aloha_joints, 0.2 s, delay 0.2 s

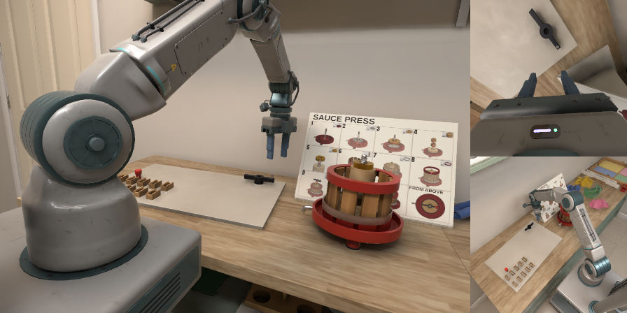R joints 21 47 18 75 -15 60 -60, 668 -113 135, 0 0 -100, 86 -51 0, 50. Torso joints 581. Base. Camera -193 -337 344, 89 38 -24, 41 -91 4
[0.372, 0.825, 0.318, 1.316, -0.267, 1.041, -1.048, 0.45, 0.581, 0.000, 0.000, 0.000]

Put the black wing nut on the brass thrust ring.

[0.345, 0.897, 0.376, 1.260, -0.337, 1.048, -1.265, 0.45, 0.581, 0.000, 0.000, 0.000]
